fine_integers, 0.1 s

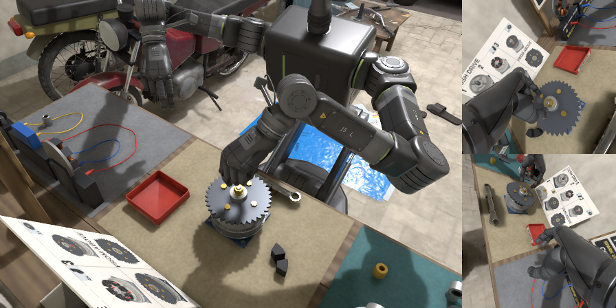R 474 -231 190, 0 0 -100, 71 70 0, 57, tips 15 11 124, 24 83 126, 6 83 125, -10 40 66, -21 39 60. L 574 77 159, 0 0 -100, -87 49 0, 20, tips 15 -22 124, 15 -71 126, 6 -43 75, -10 -40 66, -21 -39 60. Base. Camera 976 347 713, -57 -42 -70, -59 81 0
47377,-23090,18977,-12126,-28962,-13,5746,1517,1069,12434,2377,8297,12554,601,8333,12506,-967,4041,6642,-2121,3890,5982,57434,7720,15945,-15908,27064,-20,2024,1533,-2197,12442,1503,-7105,12575,637,-4337,7458,-982,-3984,6633,-2139,-3896,5990,0,0,0

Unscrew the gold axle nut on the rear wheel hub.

47392,-23092,18962,-12126,-28958,-9,5772,1531,1052,12433,2384,8317,12555,603,8326,12480,-976,4074,6646,-2103,3889,5992,57542,7553,13946,-16563,26684,0,2021,1522,-2210,12442,1481,-7123,12575,613,-4392,7459,-986,-3975,6626,-2153,-3897,5952,1,1,-1
